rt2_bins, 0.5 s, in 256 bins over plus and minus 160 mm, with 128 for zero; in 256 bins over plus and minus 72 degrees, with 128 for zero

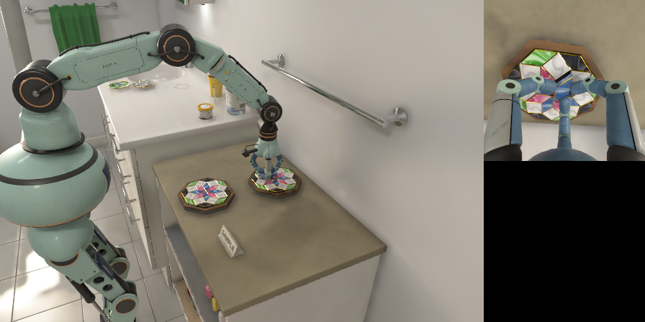R 614 -147 37, 0 0 -100, 42 91 0, 21, tips 0 -21 132, 15 9 132, -15 9 132. Base. Camera 71 -1089 732, 37 78 -51, 90 -43 -1

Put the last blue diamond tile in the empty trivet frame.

0 128 127 125 128 128 127 244 128 128 128 128 128 128 128 128 128 128 128 128
